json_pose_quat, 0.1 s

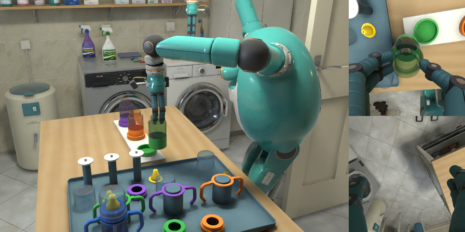R 336 -283 339, 1 0 -100, 0 100 0, 126, tips 0 -75 146, 12 74 147, -12 74 147. L 432 432 168, -1 1 -100, 26 -97 -1, 37, tips 0 27 145, 12 -27 146, -12 -27 146. Base. Camera 300 1451 580, 7 -93 -37, -100 -7 0
{"right": {"position": [0.336, -0.283, 0.339], "rotation": [0.003, 0.000, 1.000, 0.000], "gripper": 0.126, "thumb": [0.000, -0.075, 0.146], "index": [0.012, 0.074, 0.147], "middle": [-0.012, 0.074, 0.147]}, "left": {"position": [0.432, 0.432, 0.168], "rotation": [0.003, -0.991, -0.130, 0.004], "gripper": 0.037, "thumb": [0.000, 0.027, 0.145], "index": [0.012, -0.027, 0.146], "middle": [-0.012, -0.027, 0.146]}, "base": [0.000, 0.000, 0.000]}

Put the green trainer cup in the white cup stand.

{"right": {"position": [0.336, -0.284, 0.338], "rotation": [0.002, 0.000, 1.000, 0.000]}, "left": {"position": [0.462, 0.399, 0.157], "gripper": 0.022, "thumb": [0.000, 0.014, 0.141], "index": [0.012, -0.016, 0.143], "middle": [-0.012, -0.016, 0.143]}}
